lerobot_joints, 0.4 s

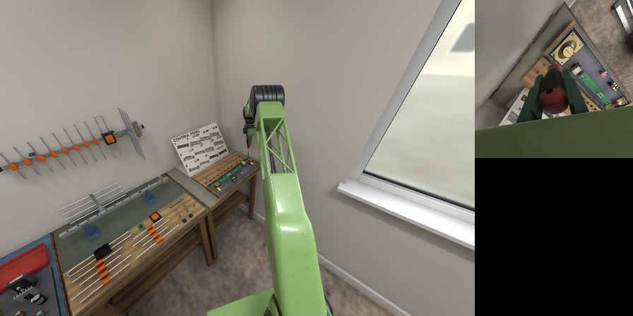R joints 12 52 67 -1 61 75, 1033 -217 163, 0 -1 -100, -100 -4 0, 32. Torso joints 615. Base. Camera 25 170 760, 79 -23 -56, -28 -96 0
{"j1.pos": 12.4, "j2.pos": 52.0, "j3.pos": 67.4, "j4.pos": -0.5, "j5.pos": 60.5, "j6.pos": 75.3, "grip.pos": 31, "t1.pos": 614.8, "forward.pos": 0.0, "left.pos": 0.0, "turn_left.pos": 0.0}

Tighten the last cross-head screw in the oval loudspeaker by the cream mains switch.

{"j1.pos": 12.5, "j2.pos": 51.8, "j3.pos": 67.2, "j4.pos": -0.5, "j5.pos": 60.9, "j6.pos": 75.3, "grip.pos": 0, "t1.pos": 614.8, "forward.pos": 0.0, "left.pos": 0.0, "turn_left.pos": 0.0}
